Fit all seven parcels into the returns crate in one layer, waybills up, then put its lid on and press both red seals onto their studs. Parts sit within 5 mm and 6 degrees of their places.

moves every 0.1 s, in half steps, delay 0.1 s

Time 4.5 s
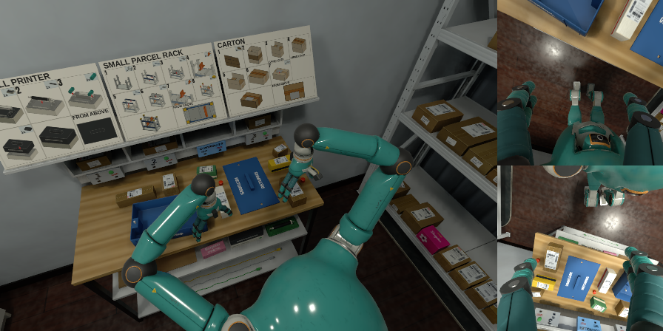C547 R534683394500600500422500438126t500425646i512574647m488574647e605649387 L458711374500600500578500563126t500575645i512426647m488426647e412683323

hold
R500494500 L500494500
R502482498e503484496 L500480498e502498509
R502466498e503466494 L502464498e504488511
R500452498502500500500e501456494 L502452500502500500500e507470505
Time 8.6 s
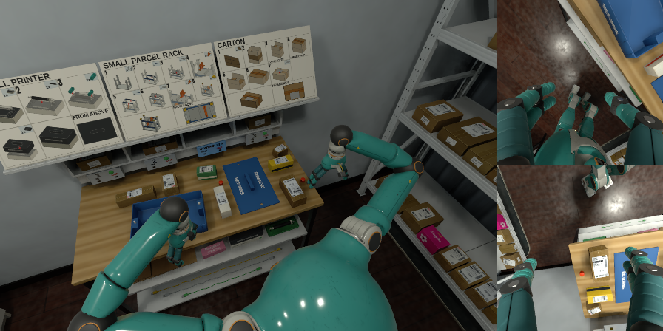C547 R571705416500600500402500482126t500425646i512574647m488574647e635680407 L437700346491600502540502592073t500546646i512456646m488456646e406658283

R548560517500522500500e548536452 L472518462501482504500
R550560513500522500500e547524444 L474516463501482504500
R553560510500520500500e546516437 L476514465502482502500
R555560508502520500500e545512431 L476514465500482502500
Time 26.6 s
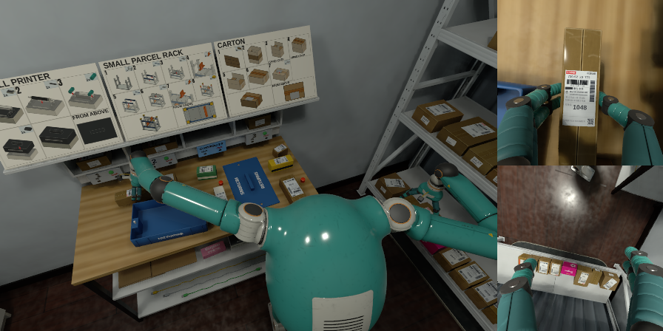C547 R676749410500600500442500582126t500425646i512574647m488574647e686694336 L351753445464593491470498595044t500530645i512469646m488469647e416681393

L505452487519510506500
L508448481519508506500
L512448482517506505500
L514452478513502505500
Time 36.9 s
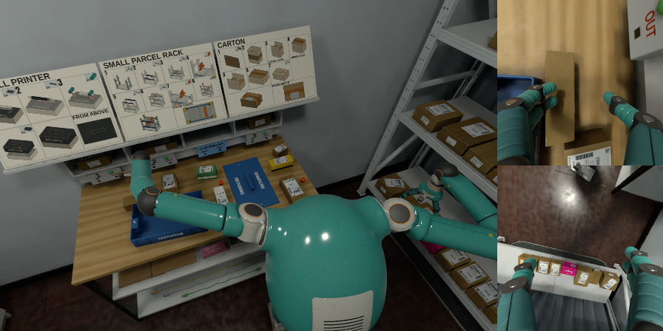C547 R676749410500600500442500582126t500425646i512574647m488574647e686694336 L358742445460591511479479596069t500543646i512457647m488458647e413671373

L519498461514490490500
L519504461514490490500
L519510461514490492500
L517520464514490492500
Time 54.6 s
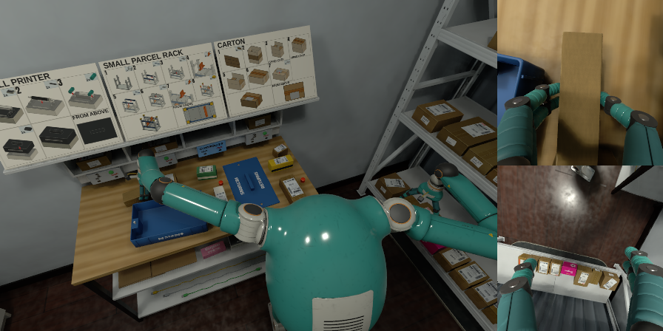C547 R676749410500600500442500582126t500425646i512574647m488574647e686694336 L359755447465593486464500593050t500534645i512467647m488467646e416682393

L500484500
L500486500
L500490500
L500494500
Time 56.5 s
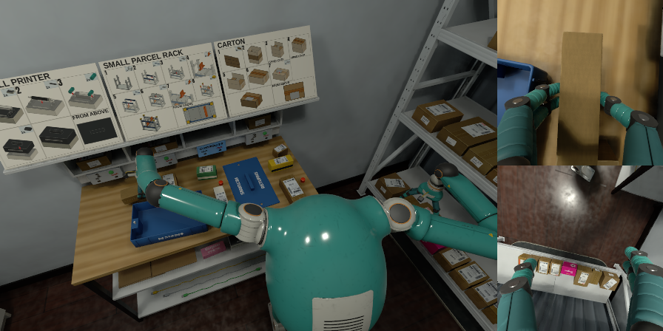C547 R676749410500600500442500582126t500425646i512574647m488574647e686694336 L359749446463593493466494594050t500534645i512467647m488467646e414678386

L505468487517506507500
L506468487515506505500
L506468487513506505500
L506468487511506504500
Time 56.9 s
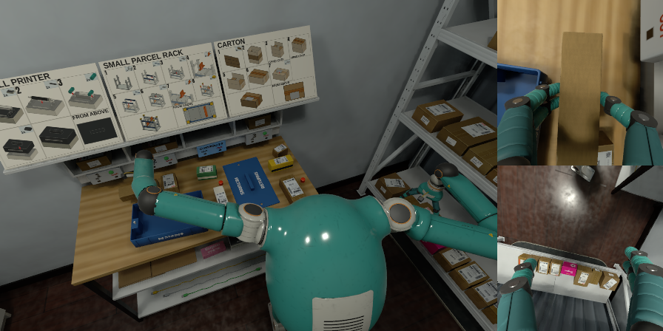C547 R676749410500600500442500582126t500425646i512574647m488574647e686694336 L359743444458591505472482594050t500534645i512467647m488467646e413672375

L506468487511506504500
L506468487509504504500
L506472489508502501500
L505476493506502501500
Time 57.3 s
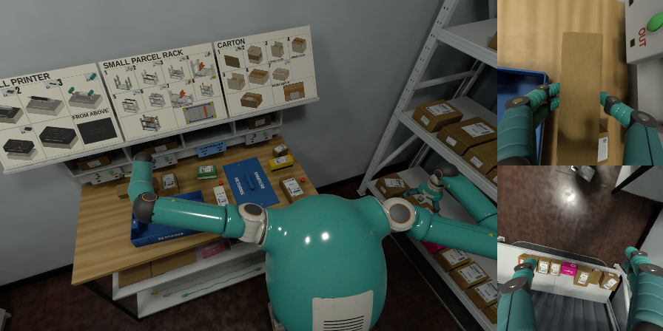C547 R676749410500600500442500582126t500425646i512574647m488574647e686694336 L361736442456589514476473593050t500534645i512467647m488467646e413668365

L503482494
L503488496502502500500
hold
hold
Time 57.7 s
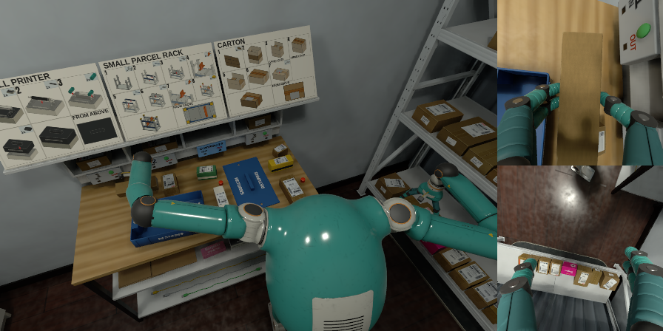C547 R676749410500600500442500582126t500425646i512574647m488574647e686694336 L362732441456588518478470593050t500534645i512467647m488467646e414666362

L500498500
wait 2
L505498497502498502500
L510498492502494502500
L513496486501492504500
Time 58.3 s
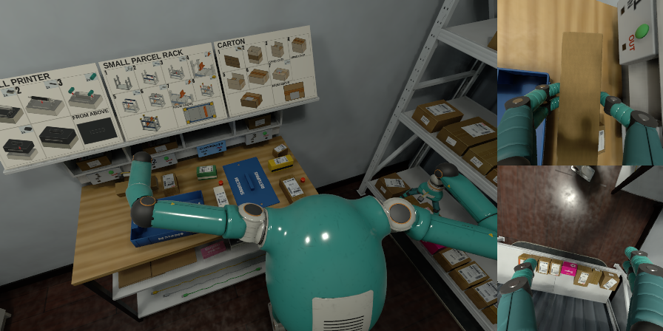C547 R676749410500600500442500582126t500425646i512574647m488574647e686694336 L362732440455587518478469592050t500534645i512467647m488467646e414666361

L517496485503490505500
L522494480503488505500
L525492476503486505500e505498474
L527494475503484507500
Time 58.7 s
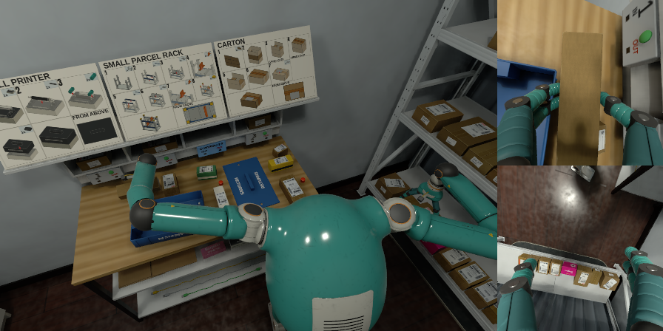C547 R676749410500600500442500582126t500425646i512574647m488574647e686694336 L365731437451586516472467590050t500534645i512467647m488467646e414665357

L527496475505482507500
L527494475505482507500
L527494477505484507500
L524494478503484507500
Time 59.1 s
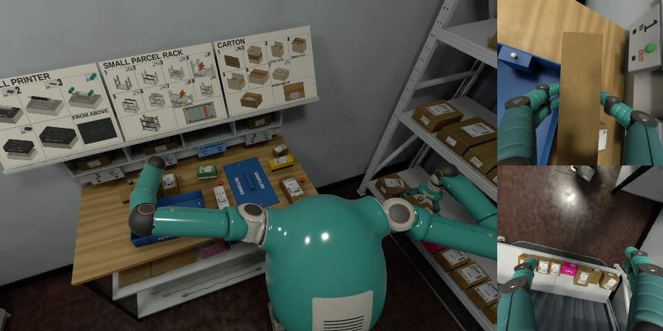C547 R676749410500600500442500582126t500425646i512574647m488574647e686694336 L371730431445582513463462585050t500534645i512467647m488467646e416664352

L522496480503482507500
L519496483505482507500
L519498485507480507500
L517498487505480507500
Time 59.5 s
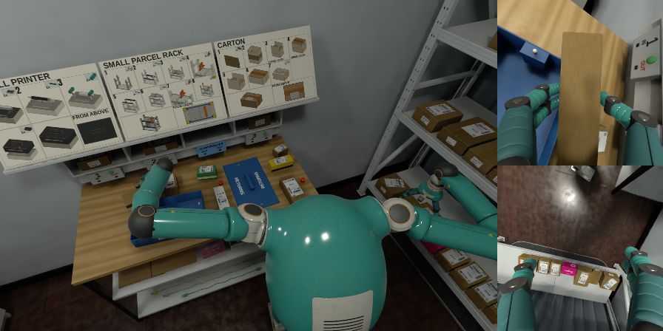C547 R676749410500600500442500582126t500425646i512574647m488574647e686694336 L375729427439579508455457578050t500534645i512467647m488467646e416663350

L514500488505480507500
L514500488504478509500
L515500486504478509500
L515500486506480509500
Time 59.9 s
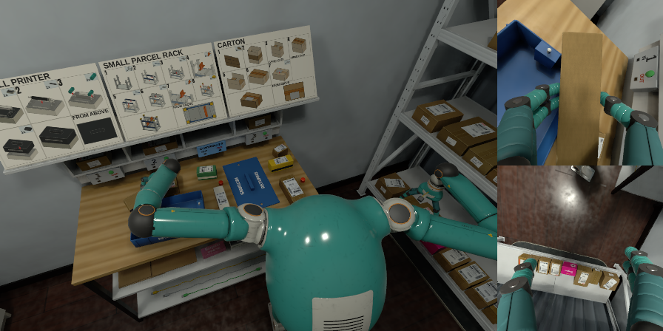C547 R676749410500600500442500582126t500425646i512574647m488574647e686694336 L378729424434575501446451568050t500534645i512467647m488467646e416663352

L513500486506478509500
L514500488504478509500
L514500488505478507500
L514500488505480507500
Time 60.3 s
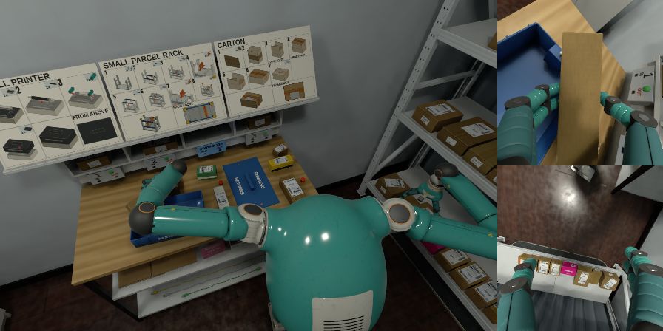C547 R676749410500600500442500582126t500425646i512574647m488574647e686694336 L381729421429571494439445557050t500534645i512467647m488467646e415663354

L513498486504480509500
L513498486506478509500
L514500488506478509500
L514500488504478509500
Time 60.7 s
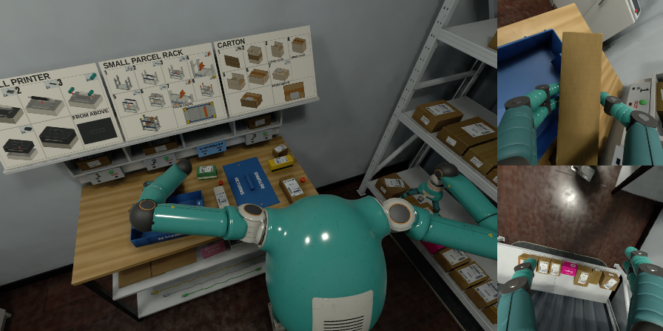C547 R676749410500600500442500582126t500425646i512574647m488574647e686694336 L384729418427567485435438545050t500534645i512467647m488467646e415664357

L514500488504478509500
L512500488504478509500
L512502490506480509500
L510502492506480509500
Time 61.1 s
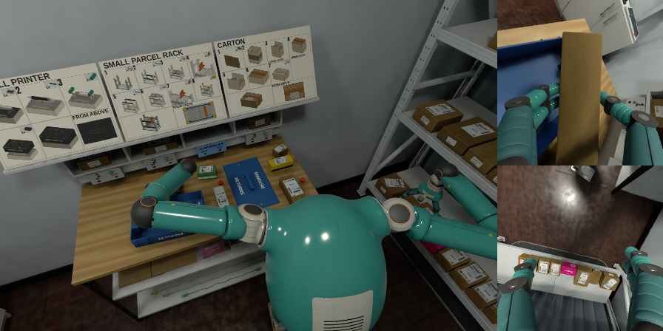C547 R676749410500600500442500582126t500425646i512574647m488574647e686694336 L387729415426562476433433531050t500534645i512467647m488467646e414666361

L508504491505478507500
L505506495505478507500
L502508498504478509500
L502508498506478509500
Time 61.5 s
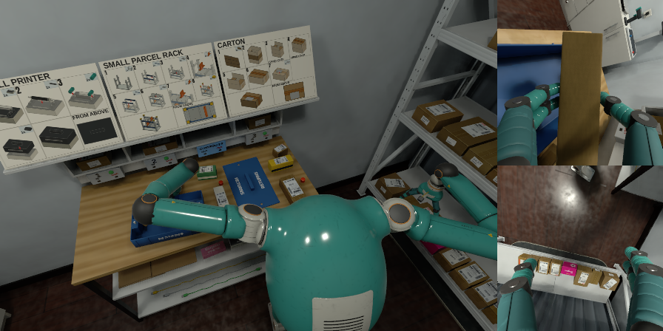C547 R676749410500600500442500582126t500425646i512574647m488574647e686694336 L388730413427559467433428518050t500534645i512467647m488467646e413668365

L502506498506480509500
L503506496504480509500
L503506496504480509500
L502506498506478509500
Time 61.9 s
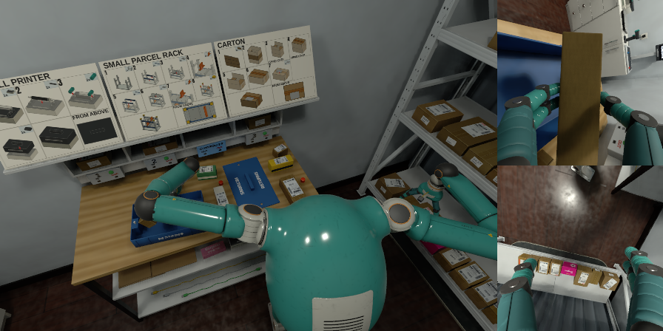C547 R676749410500600500442500582126t500425646i512574647m488574647e686694336 L389732412428556458437423504050t500534645i512467647m488467646e413670370

L502508498506480509500
L502512498505482507500
L502516498503484505500
L502518500501490504500
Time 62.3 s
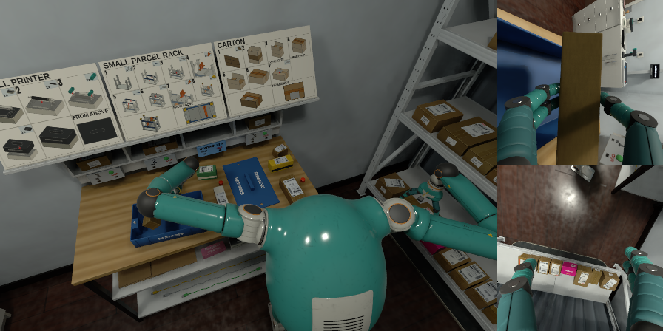C547 R676749410500600500442500582126t500425646i512574647m488574647e686694336 L389733412432554450442419492050t500534645i512467647m488467646e413673374

L502518500502496502500
L500514500
L500510500
L500506500500500500500
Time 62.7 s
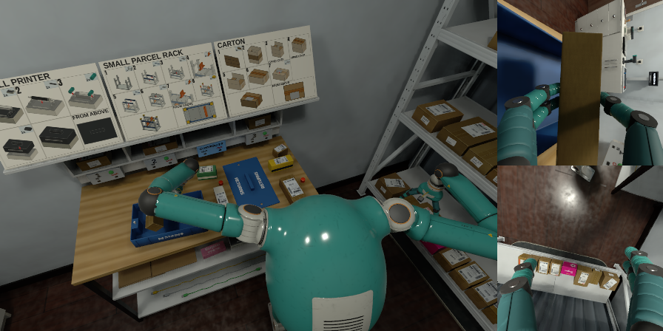C547 R676749410500600500442500582126t500425646i512574647m488574647e686694336 L390737412433553448444418488050t500534645i512467647m488467646e413675376

hold
hold
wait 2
L502500498
L505502497
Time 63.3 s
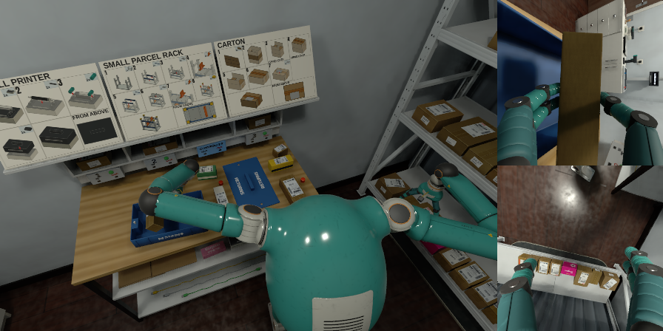C547 R676749410500600500442500582126t500425646i512574647m488574647e686694336 L390738412433553447444418488050t500534645i512467647m488467646e413675377

L503504496
L502506498
L500508500
L500510500
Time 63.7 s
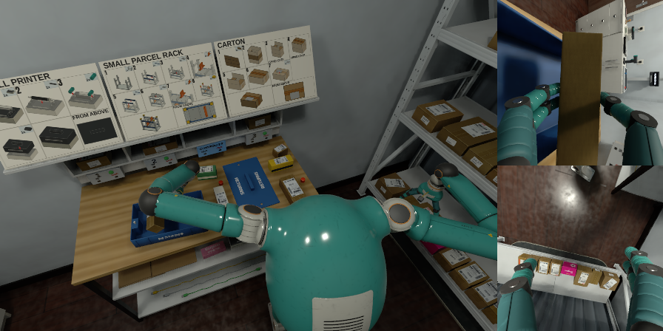C547 R676749410500600500442500582126t500425646i512574647m488574647e686694336 L390739411434553448444418488050t500534645i512467647m488467646e413675377

L502510500e502496509
L502510500
L502510502
L500512498
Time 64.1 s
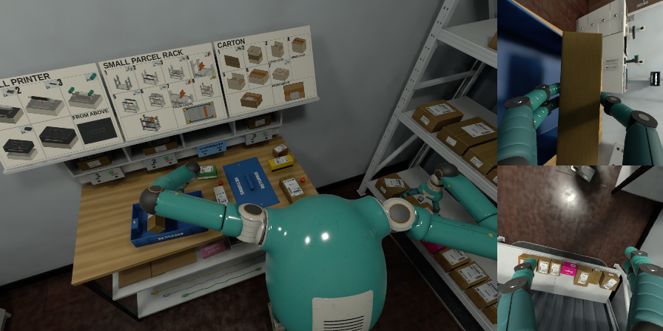C547 R676749410500600500442500582126t500425646i512574647m488574647e686694336 L390742411433553448444418488050t500534645i512467647m488467646e413675378

L500510500
L500510500
L500510500
L500510500
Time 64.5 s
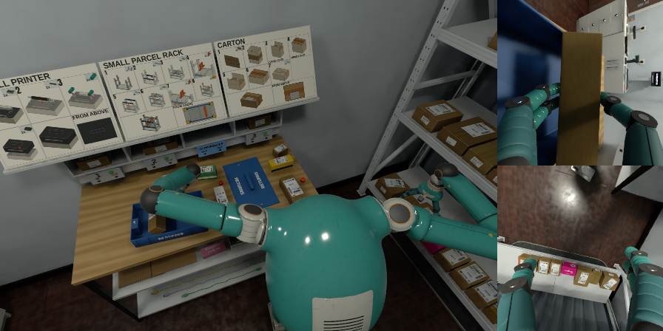C547 R676749410500600500442500582126t500425646i512574647m488574647e686694336 L390744411433553447444418488050t500534645i512467647m488467646e413676379

L500510500
L500510500
L500512500
L500512500
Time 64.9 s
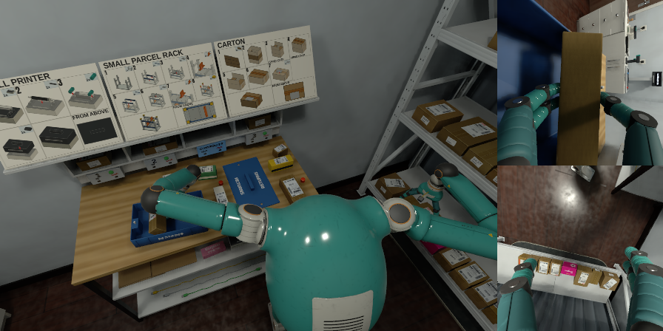C547 R676749410500600500442500582126t500425646i512574647m488574647e686694336 L390747411434553447444418488050t500534645i512467647m488467646e413677380

L500510500
L502510500
L502510500
L500510500
